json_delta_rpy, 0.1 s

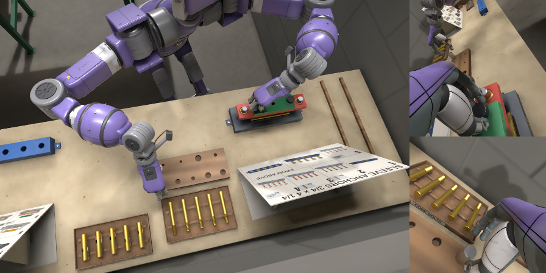R 504 -373 81, 0 0 -100, 94 -35 0, 41, tips 15 19 124, 24 75 125, 6 75 125, -10 40 66. L 471 58 140, 1 -1 -100, 14 99 -1, 20, tips 15 -28 124, 24 -63 125, 6 -64 125, -11 -43 55. Base. Camera 657 -340 920, -23 21 -95, 56 82 4

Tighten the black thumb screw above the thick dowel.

{"left": {"position": {"x": -0.4, "y": -0.1, "z": -0.4}, "rotation": {"roll": 0.1, "pitch": -0.1, "yaw": -0.1}, "grip": 0.06}}
